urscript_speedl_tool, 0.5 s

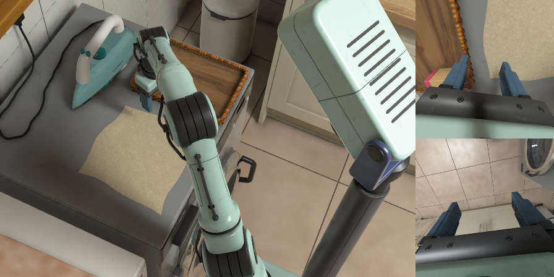R 511 1089 656, 0 100 0, -91 0 41, 94. L -65 1267 889, 1 100 2, -66 2 -75, 58. Camera 1354, 5 85 52, 100 -5 0

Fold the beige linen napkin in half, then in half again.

speedl(in_tool([0.000, 0.000, 0.000, 0.00, 0.00, 0.00]), a=5) # right
rq_move(0) # right
speedl(in_tool([0.019, 0.022, 0.013, -0.07, 0.02, -0.36]), a=5) # left
rq_move(97) # left
